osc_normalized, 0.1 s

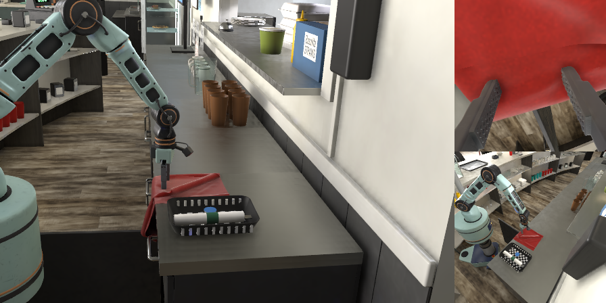R 537 -195 7, 1 0 -100, -82 -57 0, 59. Camera -525 -1164 642, 77 53 -34, 58 -81 4

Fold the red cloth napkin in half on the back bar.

[-0.002, 0.002, 0.000, 0.000, 0.000, 0.000, -0.49]
